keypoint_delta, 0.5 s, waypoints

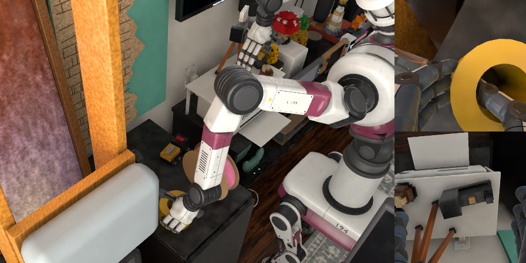R 288 882 1282, 0 100 0, -67 0 -74, 126, tips 0 -75 145, 23 74 147, 0 74 147, -23 74 147. L 6 1153 751, -38 90 20, 33 -7 94, 20, tips 0 20 144, 23 -11 146, 0 -17 146, -23 -16 146. Camera 1206, 6 71 71, 100 -8 0

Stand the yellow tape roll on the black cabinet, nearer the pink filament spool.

R500500500 L500496501503500509496501488t500508501i500490500m500493500r500492500
